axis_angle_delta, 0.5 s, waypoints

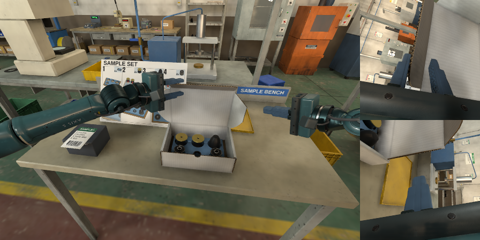R 595 -216 210, 68 67 -30, 21 21 95, 0. L 617 74 263, 69 -72 -11, -16 0 -99, 32. Base. Head 7 36. Camera 116 11 491, 81 10 -58, 12 -99 0

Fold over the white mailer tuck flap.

right position: 0.0 0.0 0.0; gripper: 0.0
left position: -2.1 2.4 0.4; rotation: 0.99 0.03 -0.12 0.5; gripper: 0.0
base: 0.0 0.0 0.0
